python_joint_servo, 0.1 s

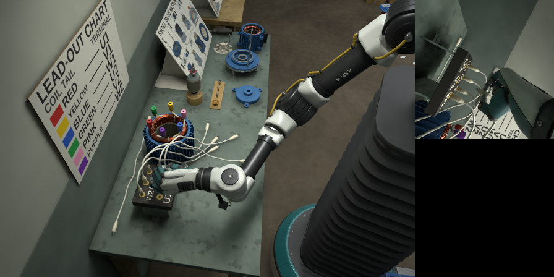R joints 1 32 71 -53 -64 20, 361 -649 173, -39 -90 -21, 91 -40 2, 1, tips 18 34 106, 19 55 109, 6 45 62, -10 43 56, -22 42 51. Torso joints 458. Base. Camera 752 -300 911, -58 -28 -77, -44 90 0
arm.servo_j([0.023, 0.563, 1.241, -0.933, -1.125, 0.352])
arm.gripper.move(0.001)
arm.move_thumb(0.018, 0.034, 0.106)
arm.move_index(0.019, 0.055, 0.109)
arm.move_middle(0.006, 0.045, 0.062)
arm.move_ring(-0.010, 0.043, 0.056)
arm.move_little(-0.022, 0.042, 0.051)
torso.move(0.458)
base.move(0.000, 0.000, 0.000)

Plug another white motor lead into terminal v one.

arm.servo_j([0.023, 0.562, 1.242, -0.932, -1.126, 0.351])
arm.gripper.move(0.000)
arm.move_thumb(0.018, 0.041, 0.103)
arm.move_index(0.020, 0.048, 0.105)
arm.move_ring(-0.011, 0.043, 0.057)
arm.move_little(-0.022, 0.041, 0.052)
base.move(0.000, 0.000, 0.001)
